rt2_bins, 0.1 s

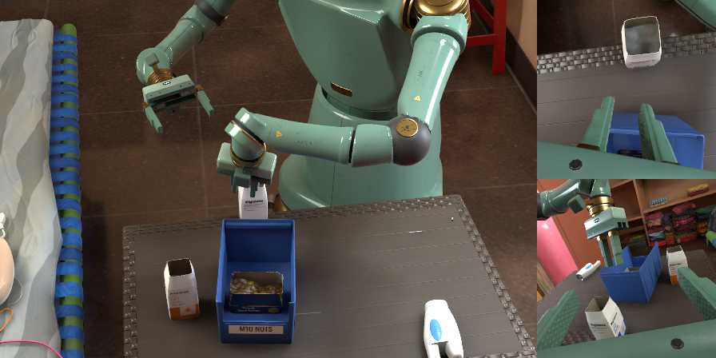R 511 -184 641, 44 89 -7, 89 -45 -7, 110. L 570 37 593, -21 -26 -94, -46 88 -14, 28. Camera 1611 937 1740, -60 -49 -63, -63 78 0

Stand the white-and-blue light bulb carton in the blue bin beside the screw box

0 128 128 128 128 128 128 0 124 123 127 130 135 141 189
